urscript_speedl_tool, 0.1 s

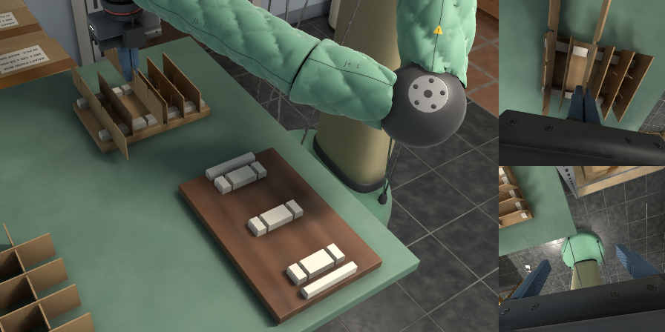R -121 457 1149, 0 100 0, -50 0 87, 110. L -179 596 840, 0 100 0, 84 0 54, 1. Camera 696, 4 70 72, 100 -6 0

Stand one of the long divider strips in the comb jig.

speedl(in_tool([0.000, 0.001, 0.000, 0.00, 0.00, 0.00]), a=5) # right
rq_move(0) # right
speedl(in_tool([-0.112, 0.021, -0.093, 0.00, 0.00, 0.00]), a=5) # left
rq_move(255) # left
